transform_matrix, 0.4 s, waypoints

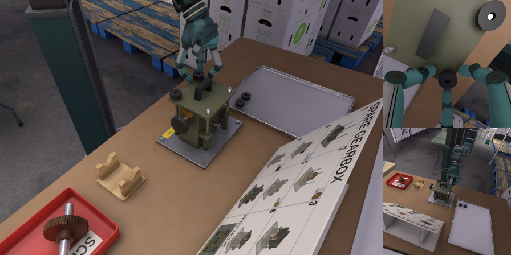R 264 -287 162, 0 0 -100, -68 73 0, 44, tips 0 -30 152, 26 15 152, -26 15 152. Base. Camera 120 -893 571, 14 69 -70, 98 -19 1
matrix: -0.735 -0.678 0.003 0.264 -0.678 0.735 -0.003 -0.287 0.000 -0.004 -1.000 0.162; gripper: 0.044; thumb: 0.000 -0.030 0.152; index: 0.026 0.015 0.152; middle: -0.026 0.015 0.152
base: 0.000 0.000 0.000

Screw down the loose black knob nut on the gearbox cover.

matrix: -0.349 -0.937 -0.006 0.263 -0.937 0.349 -0.001 -0.287 0.003 0.005 -1.000 0.161; gripper: 0.045; index: 0.027 0.016 0.152; middle: -0.027 0.015 0.152
